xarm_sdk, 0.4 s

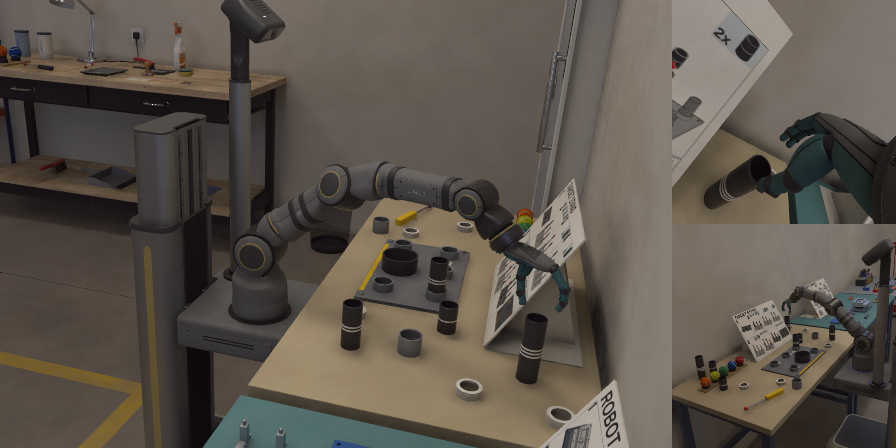R 673 -178 165, 20 -7 -98, 92 -34 21, 56, tips 13 5 105, 18 74 105, 4 73 106. Base. Camera 586 -1310 701, -24 90 -36, 96 28 5
arm.set_servo_cartesian([673.3, -177.5, 165.0, 168.0, 0.1, 69.9])
arm.set_gripper_position(589)
arm.move_thumb(12.8, 5.0, 104.8)
arm.move_index(17.6, 73.6, 105.5)
arm.move_middle(3.5, 73.3, 105.6)
base.move(0.0, 0.0, 0.0)

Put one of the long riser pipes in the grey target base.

arm.set_servo_cartesian([671.5, -174.4, 142.6, 168.0, 0.1, 69.9])
arm.set_gripper_position(588)
arm.move_thumb(12.9, 4.5, 104.8)
arm.move_index(17.2, 73.5, 105.4)
arm.move_middle(3.6, 73.5, 105.6)
base.move(0.3, 0.1, 0.0)
